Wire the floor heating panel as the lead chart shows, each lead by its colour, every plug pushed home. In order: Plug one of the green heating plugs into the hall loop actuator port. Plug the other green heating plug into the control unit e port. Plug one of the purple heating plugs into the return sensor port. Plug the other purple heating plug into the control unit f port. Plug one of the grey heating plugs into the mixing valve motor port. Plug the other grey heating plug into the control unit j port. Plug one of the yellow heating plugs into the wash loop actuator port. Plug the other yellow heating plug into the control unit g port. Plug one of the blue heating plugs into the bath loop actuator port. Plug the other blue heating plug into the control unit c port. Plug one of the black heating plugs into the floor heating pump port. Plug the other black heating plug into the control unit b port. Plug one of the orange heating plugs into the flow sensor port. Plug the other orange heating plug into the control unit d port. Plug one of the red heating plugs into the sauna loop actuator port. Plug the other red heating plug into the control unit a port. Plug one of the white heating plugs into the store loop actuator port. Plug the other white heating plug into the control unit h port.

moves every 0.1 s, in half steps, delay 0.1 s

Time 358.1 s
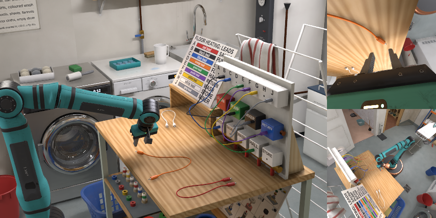C522 R465723705474584547413501450040

R498496494505444506500
R496498495502458506500
R498498497
hold
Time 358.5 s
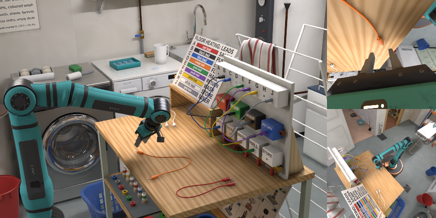C522 R465723704457582538434501425040

R499498498500498500500
hold
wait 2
R497504502506496508489
R496510501512494516500
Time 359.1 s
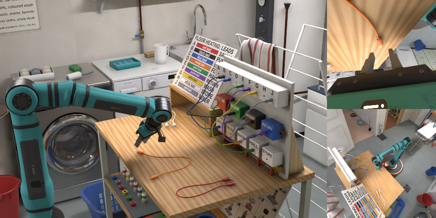C522 R465723704456582537435500424040

R496516501518490524500
R496520498521488529500
R496526498522488531500
R498532497522490531500
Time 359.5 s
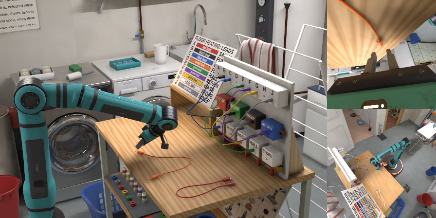C522 R465726704443570543440500420029

R496538498517492523500
R497536500
R496524501504498505500
hold
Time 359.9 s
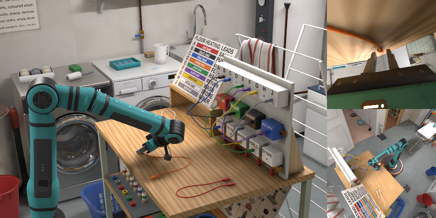C522 R464733704433559546444500417029

hold
R497500500500500500471
hold
hold
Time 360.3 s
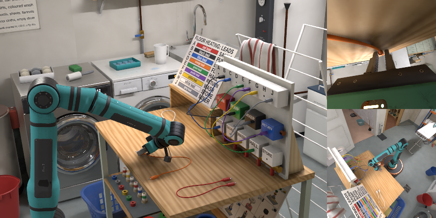C522 R464734704433558546444500417013

hold
R500496500
R499482498
R499464498
R499442498
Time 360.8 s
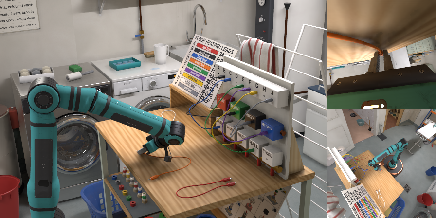C522 R464733704433558546444500417013

R500430500
R502434499
R499446498
R499466498
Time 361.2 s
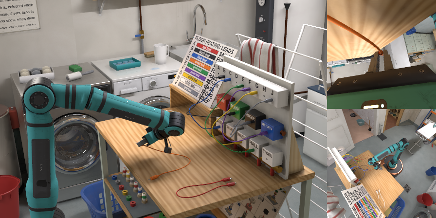C522 R465723703433558546444500417013

hold
hold
hold
R502488506501508494500
R505476514503518488500
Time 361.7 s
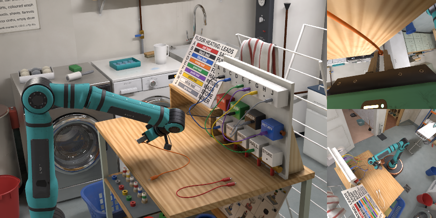C522 R465719703433558546444500417013

R508458524505534476500
R509446533506548468500
R515436541506560461500
R520432545505566459500
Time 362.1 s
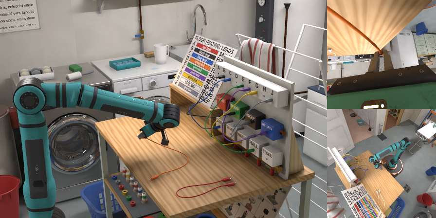C522 R467714707448564557431508428013

R527432544504570458500
R531430539501572457500
R535430531496572458500
R536430526495574459500
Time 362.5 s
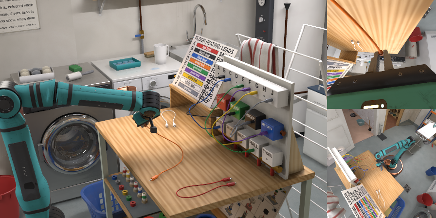C522 R471703714489571570413528459013

R540432520494576462500
R542434514494576462500
R546440506494572465500
R549446499495566466500
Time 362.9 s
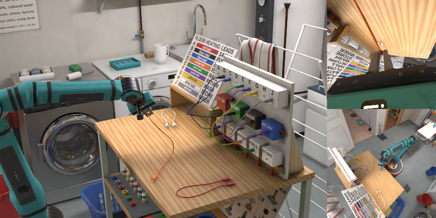C522 R478692718535572560411546497013

R554452493496562471500
R555456487497558472500
R556462479497556472500
R559468469496554471500
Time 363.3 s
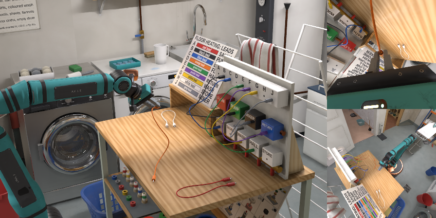C522 R486685717563566541423559524013

R563474461495552469500
R566484459492548466500
R566492462487544462500
R566502464480538460500
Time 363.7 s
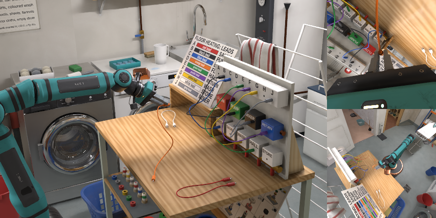C522 R498680711583554513447572545013

R565510470474530457500
R567518483469520458500
R573522498469512461500
R581520515476506473500
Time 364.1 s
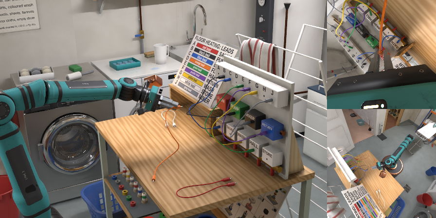C522 R510682706594533490474587542013

R587516528485502483500
R587510531492500493500
R587508531
R582506531
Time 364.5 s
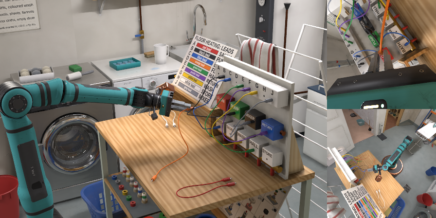C522 R524685709597520485486594532013

R580508535
R582508537
R580506535
R571504532
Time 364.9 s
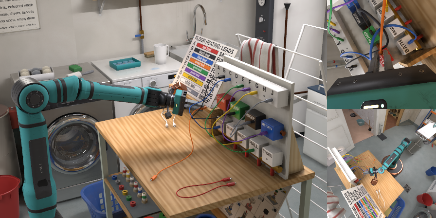C522 R537687714597520485486594531013

R554502527
R533498518
hold
R501496502
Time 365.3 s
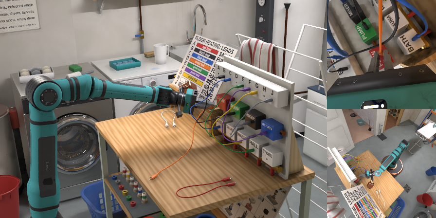C522 R550688720597520485486594531013

hold
hold
hold
hold
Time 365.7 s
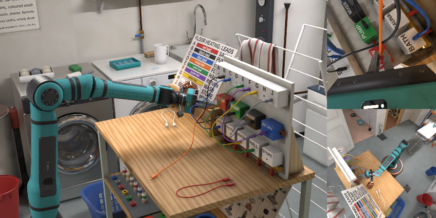C522 R550688720597519485486594531013

R498498501
hold
R504498505
R510498507
R516496508
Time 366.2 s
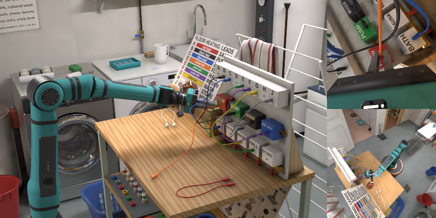C522 R551688721597520485486594531013

R519496509
R519496509
R520498510
R514500509
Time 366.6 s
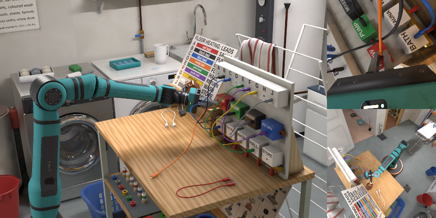C522 R554688722597520484486594531013

hold
hold
hold
R504500502500496500500
